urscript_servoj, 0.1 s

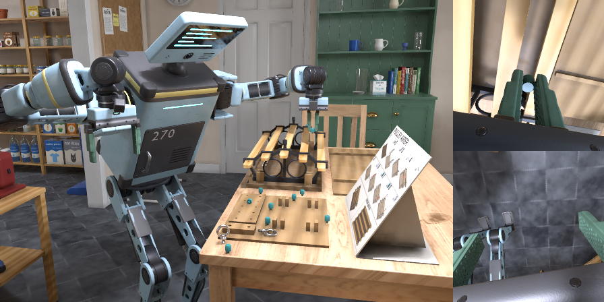R joints 138 76 -85 119 -75 107 -134, 402 -380 1007, 0 0 -100, 0 -100 0, 110. L joints 110 91 -65 117 97 -103 -28, 377 480 957, 0 0 -100, 81 59 0, 15. Torso joints 355. Base. Camera 1349 -829 1250, -73 64 -23, 66 75 -2
servoj([2.4004, 1.3304, -1.4777, 2.0847, -1.3174, 1.8603, -2.3469]) # right
rq_move(0) # right
servoj([1.9230, 1.5902, -1.1361, 2.0346, 1.6884, -1.7914, -0.4844]) # left
rq_move(221) # left
set_torso([0.355])
set_base([0.000, 0.000, 0.0000])

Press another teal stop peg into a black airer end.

servoj([1.8961, 1.7419, -1.1340, 1.9886, 1.6962, -1.7662, -0.6749]) # left
rq_move(255) # left
set_base([0.000, 0.000, -0.0001])
